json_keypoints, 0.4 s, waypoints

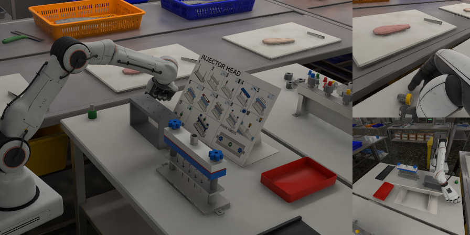R 754 130 877, -19 43 -88, 92 39 0, 21, tips 21 37 176, 22 96 178, 9 62 106, -14 57 93, -31 55 84. Base. Camera -518 -1332 1811, 62 63 -46, 72 -69 4
{"arm": {"points": [776.9, 78.3, 983.2, 735.6, 121.8, 877.2, 773.2, 137.8, 877.0], "thumb": [21.3, 36.9, 176.4], "index": [21.8, 96.5, 178.1], "middle": [8.8, 61.7, 105.9], "ring": [-14.3, 57.1, 93.5], "little": [-30.6, 55.5, 84.4]}, "base": [0.0, 0.0, 0.000]}

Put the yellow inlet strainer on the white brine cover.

{"arm": {"points": [776.5, 75.6, 979.0, 736.7, 120.3, 873.0, 774.9, 135.4, 873.0], "thumb": [21.4, 36.7, 176.4], "index": [21.6, 96.7, 177.7], "middle": [8.3, 61.7, 105.0], "ring": [-14.3, 57.2, 93.0], "little": [-30.4, 55.4, 84.4]}}
